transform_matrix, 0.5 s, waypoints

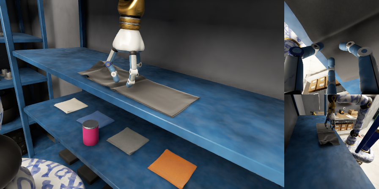R 327 234 1255, 0 1 -100, 97 -24 -1, 41, tips 0 -29 146, 25 14 146, -25 14 147. Camera 295 -276 1424, 15 91 -39, 99 -13 10
matrix: 0.237 0.972 -0.004 0.327 0.972 -0.237 0.006 0.234 0.005 -0.006 -1.000 1.255; gripper: 0.041; thumb: 0.000 -0.029 0.146; index: 0.025 0.014 0.146; middle: -0.025 0.014 0.147

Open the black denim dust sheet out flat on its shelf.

matrix: 0.262 0.965 -0.009 0.322 0.965 -0.262 0.002 0.226 0.000 -0.010 -1.000 1.246; gripper: 0.042; thumb: 0.000 -0.029 0.147; index: 0.025 0.015 0.147
